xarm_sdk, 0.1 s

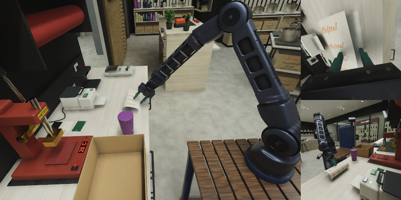R 604 569 945, 2 63 -77, -3 -77 -64, 50. Camera -317 486 1586, 82 0 -57, -2 -100 -3
arm.set_servo_cartesian([603.5, 569.0, 944.7, -140.6, 0.2, -2.1])
arm.set_gripper_position(385)

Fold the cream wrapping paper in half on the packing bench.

arm.set_servo_cartesian([603.4, 566.7, 942.2, -148.5, 0.0, -2.2])
